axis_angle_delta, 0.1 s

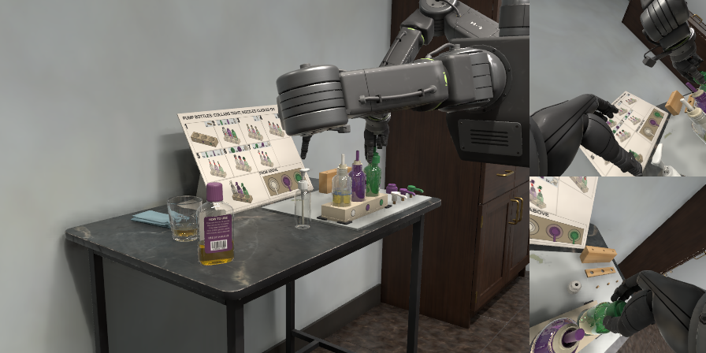R 442 -127 146, 0 0 -100, 53 -85 0, 26, tips 14 20 104, 20 56 104, 4 62 106, -8 36 47, -18 35 42. L 476 136 220, 47 -43 -77, -57 51 -64, 80, tips 13 7 104, 18 -86 105, 3 -85 106, -11 -86 103, -24 -86 87. Base. Camera -310 1153 397, 65 -73 -20, -75 -66 -1

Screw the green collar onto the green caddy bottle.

right position: 0.1 0.0 0.2; rotation: 0.00 0.00 1.00 20.0; gripper: 3.1; thumb: 0.0 -0.3 0.0; index: 0.0 0.2 0.0; middle: 0.0 0.3 0.0; ring: 0.0 0.0 0.0; little: 0.0 0.0 0.0
left position: 0.0 0.0 0.0; rotation: -0.45 -0.89 -0.03 0.1; gripper: 8.0; thumb: 0.1 0.0 0.0; index: 0.0 0.0 0.0; middle: 0.0 0.0 0.0; ring: 0.0 0.0 0.0; little: 0.0 0.0 0.0
base: 0.0 0.0 0.0
